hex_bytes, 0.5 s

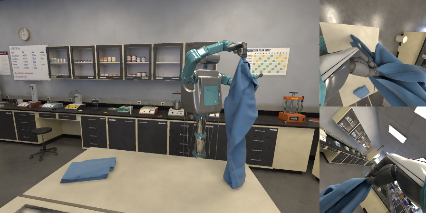R 550 -159 1015, 9 83 -56, 26 -56 -79, 0, tips 14 37 125, 21 47 125, 2 47 126. L 617 85 1076, -78 6 -63, -20 -97 15, 0, tips 15 -39 126, 23 -51 126, 6 -52 126. Base. Camera 778, 0 18 98, 100 -1 0

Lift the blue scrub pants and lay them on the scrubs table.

7A785B8137FA883780FFF8008008008008008008008008008849206A7A8E692A80FED800800800800800800800800800800800800
